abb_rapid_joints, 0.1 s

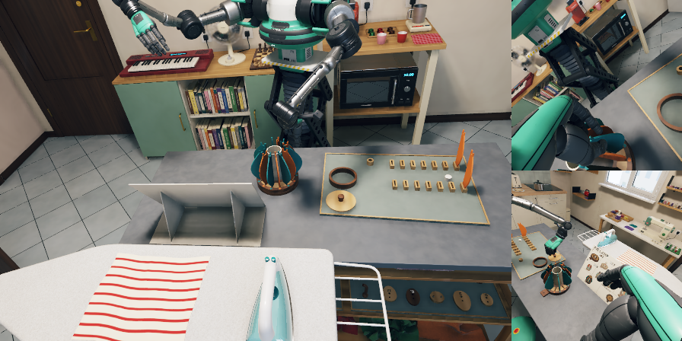R joints 82 27 -22 54 83 -113 -18, 534 -214 1338, -34 26 -90, 59 81 1, 96, tips 15 -12 123, 21 106 124, 4 106 125, -13 107 122, -28 104 102. L joints 91 39 -120 56 131 -98 -143, 452 306 1006, -4 1 -100, 90 44 -3, 2, tips 15 -35 124, 16 -59 126, 6 -44 73, -10 -41 66, -21 -39 60. Torso joints 405. Base. Camera 1333 901 1764, -56 -53 -63, -60 79 -13
T_ROB_R: MoveAbsJ [81.8,26.6,-22.2,53.8,83.1,-112.7,-18.1], vmax, fine, tool0;
T_ROB_R: g_MoveTo 96.0;
T_ROB_R: Set_thumb [15.0,-12.0,123.1];
T_ROB_R: Set_index [21.1,105.7,124.2];
T_ROB_R: Set_middle [4.0,106.2,125.3];
T_ROB_R: Set_ring [-12.5,106.7,121.6];
T_ROB_R: Set_little [-28.1,104.4,102.2];
T_ROB_L: MoveAbsJ [91.4,38.6,-119.7,56.4,130.7,-98.0,-142.9], vmax, fine, tool0;
T_ROB_L: g_MoveTo 2.1;
T_ROB_L: Set_thumb [14.6,-34.6,124.3];
T_ROB_L: Set_index [15.8,-58.9,125.9];
T_ROB_L: Set_middle [6.3,-44.4,73.0];
T_ROB_L: Set_ring [-10.1,-40.5,65.6];
T_ROB_L: Set_little [-21.1,-39.1,59.6];
Set_torso [405.2];
Set_base [0.0,0.0,0.0];

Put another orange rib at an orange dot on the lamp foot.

T_ROB_R: MoveAbsJ [82.1,26.6,-22.2,53.7,83.1,-112.9,-18.1], vmax, fine, tool0;
T_ROB_R: Set_thumb [14.9,-11.9,123.1];
T_ROB_R: Set_index [21.1,105.6,124.2];
T_ROB_R: Set_middle [3.9,106.2,125.3];
T_ROB_R: Set_ring [-12.6,106.7,121.6];
T_ROB_L: MoveAbsJ [93.7,52.3,-119.3,64.3,135.4,-91.4,-129.1], vmax, fine, tool0;
T_ROB_L: Set_thumb [14.8,-35.0,124.1];
T_ROB_L: Set_middle [6.3,-43.4,73.8];
T_ROB_L: Set_ring [-10.2,-39.8,66.1];
T_ROB_L: Set_little [-20.8,-39.0,59.5];
Set_torso [403.5];
Set_base [-0.1,0.1,0.0];
